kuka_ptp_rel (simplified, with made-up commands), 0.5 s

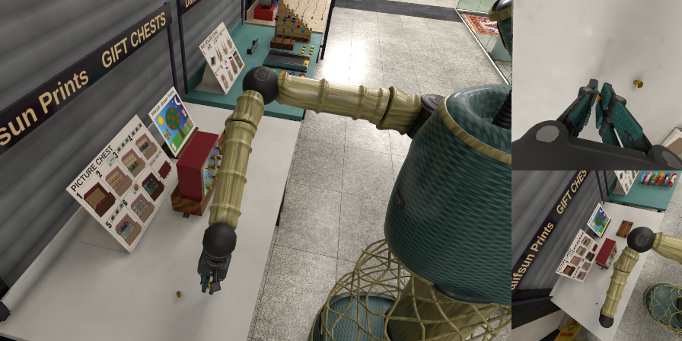R joints 96 13 63 97 84 66 6, 712 106 55, 15 -5 -99, 97 -17 15, 9. Torso joints 705. Base. Camera 621 648 987, -3 -75 -66, -100 0 5

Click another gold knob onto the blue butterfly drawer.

PTP_REL {A1 7.35, A2 6.09, A3 -8.07, A4 16.20, A5 -23.30, A6 2.71, A7 15.01}
GRIP(0.2)
SET_torso({t1 -2.5})
